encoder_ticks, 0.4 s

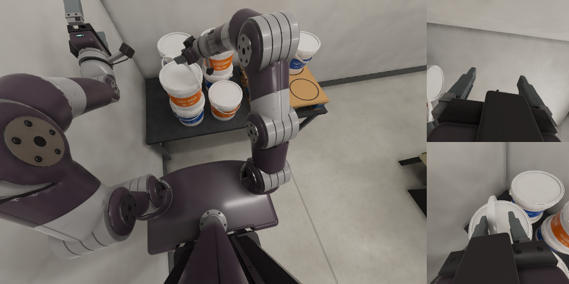R joints -9 30 0 95 -98 -32 72, 614 12 474, 57 61 -55, 75 -66 5, 46. L joints 6 -16 29 118 0 -55 86, 527 237 675, 96 10 25, -24 -10 97, 94. Torso joints 546. Base. Camera 0 -11 898, 39 -8 -92, -19 -98 0
1951,2393,2043,3132,934,1689,2867,46,2117,1863,2375,3389,2044,1424,3029,94,546,0,0,2048

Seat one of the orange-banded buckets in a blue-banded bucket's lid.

1921,2466,2016,3053,852,1689,3000,46,2117,1863,2375,3389,2044,1424,3029,94,546,0,0,2048
